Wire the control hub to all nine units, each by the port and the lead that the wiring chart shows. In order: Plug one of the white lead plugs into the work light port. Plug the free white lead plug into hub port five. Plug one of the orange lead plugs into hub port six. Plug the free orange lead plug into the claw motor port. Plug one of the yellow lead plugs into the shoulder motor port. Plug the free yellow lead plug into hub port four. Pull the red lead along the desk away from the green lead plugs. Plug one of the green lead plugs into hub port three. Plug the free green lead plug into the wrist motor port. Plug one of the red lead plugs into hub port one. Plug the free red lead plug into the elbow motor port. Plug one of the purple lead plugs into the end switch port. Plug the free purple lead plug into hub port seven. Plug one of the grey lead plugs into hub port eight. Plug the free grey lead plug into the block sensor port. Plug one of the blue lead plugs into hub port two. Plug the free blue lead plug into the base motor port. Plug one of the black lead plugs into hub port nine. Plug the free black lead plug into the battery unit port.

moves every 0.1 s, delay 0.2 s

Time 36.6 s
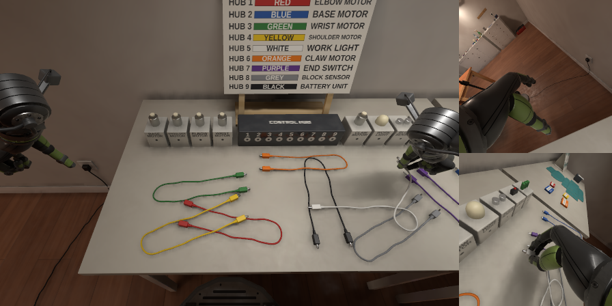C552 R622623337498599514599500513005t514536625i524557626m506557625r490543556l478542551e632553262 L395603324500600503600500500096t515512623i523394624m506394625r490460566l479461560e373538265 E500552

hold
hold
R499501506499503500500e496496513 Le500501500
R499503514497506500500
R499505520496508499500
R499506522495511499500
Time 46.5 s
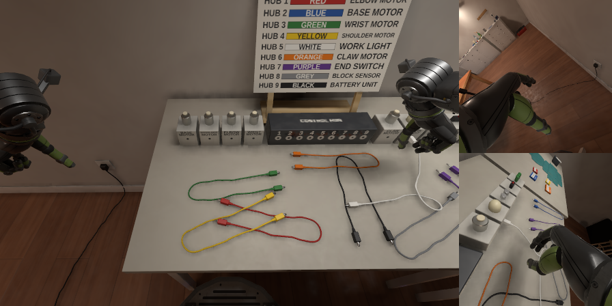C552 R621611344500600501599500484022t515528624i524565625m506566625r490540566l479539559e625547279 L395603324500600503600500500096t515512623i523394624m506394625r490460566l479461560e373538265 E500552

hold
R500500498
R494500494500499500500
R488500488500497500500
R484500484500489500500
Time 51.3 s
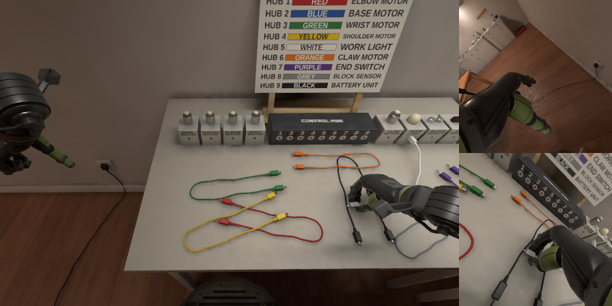C552 R587636315496600500492499600009t515533625i524557626m507557626r490540566l479539559e636557237 L395603324500600504600500500096t515512623i523394624m506394625r490460566l479461560e374538266 E500552

Rt504530488i497490495m499490494r500500497l501500497
Rt504529488i497487495m499488494r500500497l501500497
R500499500t504528488r500500497l501501497
R500493500r500500497l501500498
R500486500500501500500r500500497l500500498
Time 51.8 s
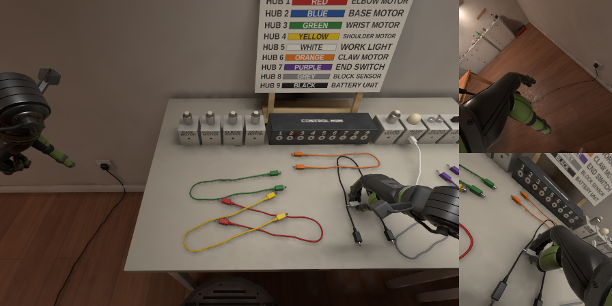C552 R587636315496600500492500600006t515537624i523558625m506557625r490540562l479540556e636557237 L395603324500600504600500500096t515512623i523394624m506394625r490460566l479461560e373538265 E500552

R500480502500505500500i498486494m499487494r500500497l500500498
R499476505500511500500
R498476508500517501500t504528488r500501498l500501498
R497478512500522502500
R496482517500526502500
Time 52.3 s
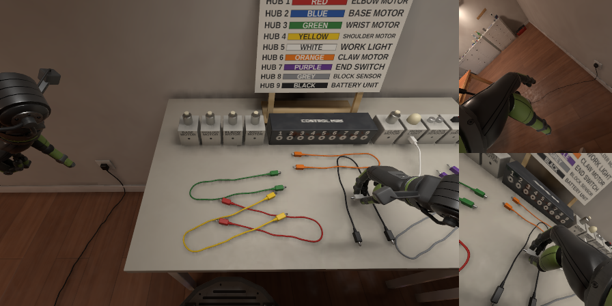C552 R587626317495600501508500600005t515537624i524558625m505556625r490540558l479540553e636556237 L395603324500600504600500500096t515512623i523394624m506394625r490460566l479461560e373538266 E500552

R496486519500527501500t504528487r499501499l500501499
R496490520501528501500
R496494521501528501500
R495496521501528501500r500501499
R494497520501528501500e484491548
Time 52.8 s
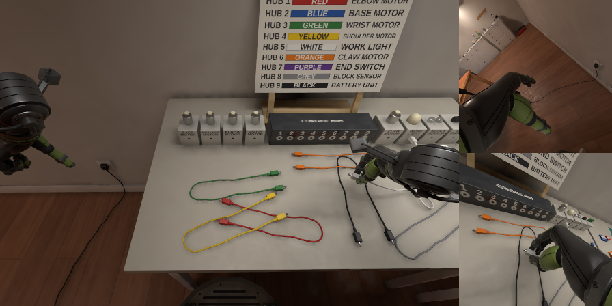C552 R585619328493600505556500583005t515537624i524559625m505557625r490542557l478541551e633553259 L395603324500600503600500500096t515512623i523394624m506394625r490460566l479461560e373538265 E500552

R494497520501528501500
R493496520502527501500
R490495517502526501500
R488494513502524501500
R488497502501521500500
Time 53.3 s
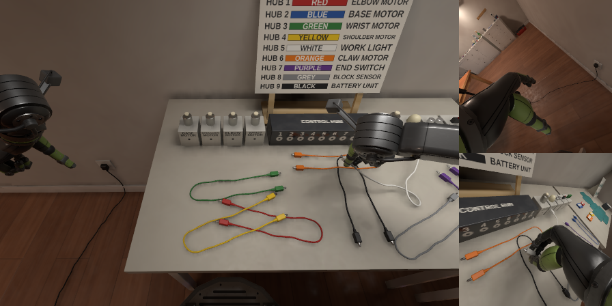C552 R581618339495599511590500544005t515537624i524559625m505557625r490542556l478542551e623551282 L395604324500600503600500500096t515512623i523394624m506394625r490460566l479461560e374538265 E500552

R489500492501518500500
R492506490501514500500
R495513493501509500500e492505509
R498513497500505500500e494505507
R500510499e498504503
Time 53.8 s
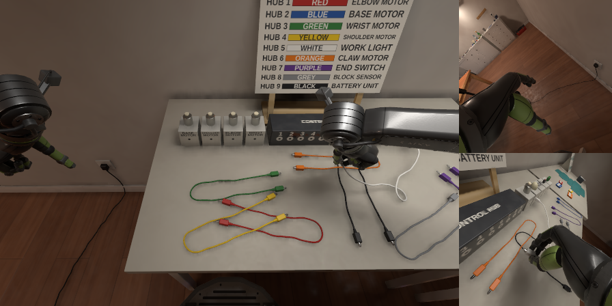C552 R576620338498599514599500515005t515537624i524559625m505557625r490542556l478542551e615552292 L395603324500600504600500500096t515512623i523394624m506394625r490460566l479461560e374538265 E500552

R500505499500500501500e499501501
hold
hold
hold
R500501506499501500500
R500504513498503500500
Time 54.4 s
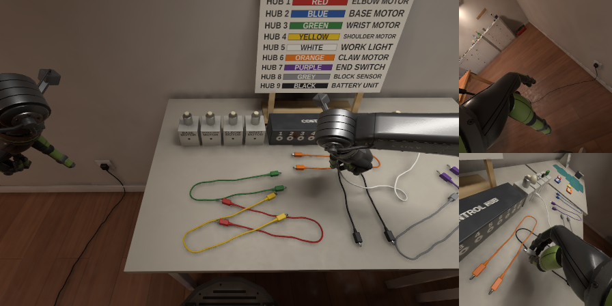C552 R576623337498599514599501513005t515537624i524559625m505557625r490542556l478542551e615553293 L395603324500600503600500500096t515512623i523394624m506394625r490460566l479461560e374538265 E500552

R500506519496506499500
R500506523495508499500
R499506524495509500500
R499506522496508500500
R500505518497507500500
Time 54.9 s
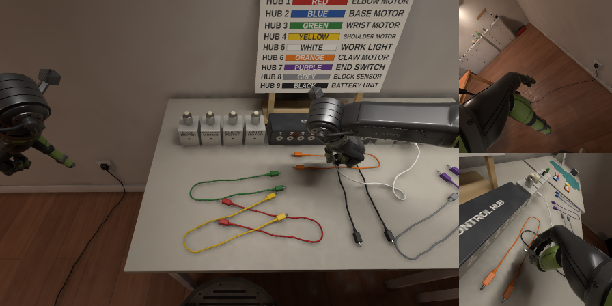C552 R576627348500600506600500501005t515537624i524559625m505557625r490542556l478542551e607555300 L395603324500600503600500500096t515512623i523394624m506394625r490460566l479461560e374538265 E500552

R501503515498505500500
R501502511
R500501508500500500500
R501500503500500500500
R501499500
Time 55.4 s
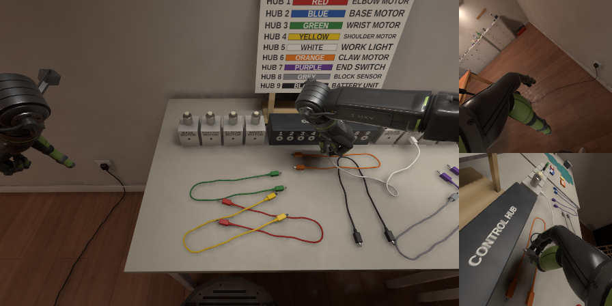C552 R575629355500600502600500494005t515537624i524559625m505557625r490542556l478542551e600557305 L395603324500600503600500500096t515512623i523394624m506394625r490460566l479461560e374538265 E500552

hold
hold
R500499503
R500499507
R500499508501500501500
